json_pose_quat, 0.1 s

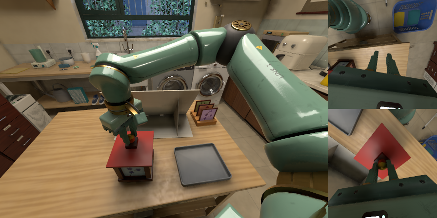R 441 -73 195, -1 0 -100, -47 88 0, 25. L 371 333 275, 1 -1 -100, 68 74 0, 24. Base. Head -31 38. Camera 176 -44 502, 68 -40 -62, -51 -86 0
{"right": {"position": [0.441, -0.073, 0.195], "rotation": [0.003, 0.244, -0.970, -0.001], "gripper": 0.025}, "left": {"position": [0.371, 0.333, 0.275], "rotation": [0.006, 0.362, 0.932, -0.004], "gripper": 0.024}, "base": [0.000, 0.000, 0.000], "head": [-0.539, 0.665]}

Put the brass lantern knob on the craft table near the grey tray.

{"right": {"position": [0.440, -0.074, 0.200], "gripper": 0.000}}
